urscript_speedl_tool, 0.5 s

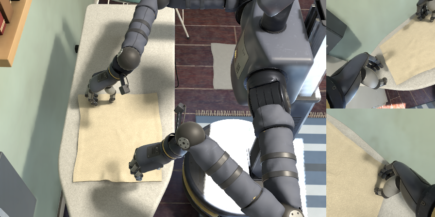R -205 1115 785, 0 100 0, -100 0 -9, 37, tips 13 20 125, 21 73 126, 4 72 125, -12 71 122, -28 74 109. L -35 1026 492, 0 100 0, 100 0 2, 33, tips 15 -23 124, 21 -71 125, 4 -71 125, -12 -72 122, -28 -73 109. Camera 2011, 0 83 56, 100 0 0

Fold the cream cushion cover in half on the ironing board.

speedl(in_tool([-0.002, -0.084, -0.089, 0.00, -0.01, 0.02]), a=5) # right
rq_move(170) # right
set_thumb([0.003, 0.003, 0.000]) # right
set_index([0.000, 0.001, -0.001]) # right
set_middle([0.000, -0.006, -0.001]) # right
set_ring([0.000, 0.004, 0.000]) # right
set_little([0.000, 0.005, 0.000]) # right
speedl(in_tool([0.026, 0.013, 0.025, 0.00, 0.00, -0.02]), a=5) # left
rq_move(168) # left
set_thumb([0.000, 0.000, 0.000]) # left
set_index([0.000, 0.000, 0.000]) # left
set_middle([0.000, 0.000, 0.000]) # left
set_ring([0.000, 0.000, 0.000]) # left
set_little([0.000, 0.000, 0.000]) # left
